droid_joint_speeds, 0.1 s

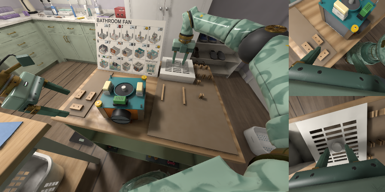R joints 112 39 -101 51 -116 109 6, 647 -382 940, 0 0 -100, -49 -87 0, 49. L joints 107 65 -86 117 134 -80 -9, 471 195 978, 7 -53 -85, -99 -14 0, 100. Torso joints 232. Base. Head -17 50. Camera 187 -22 1261, 61 -19 -77, -29 -96 0

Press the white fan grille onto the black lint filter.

[-0.07, 0.01, 0.02, -0.01, 0.01, -0.08, 0.03, 0.58, 0.00, 0.01, 0.00, 0.00, 0.00, 0.00, 0.00, 0.09, 0.000, 0.000, 0.000, 0.00, 0.00, 0.00]
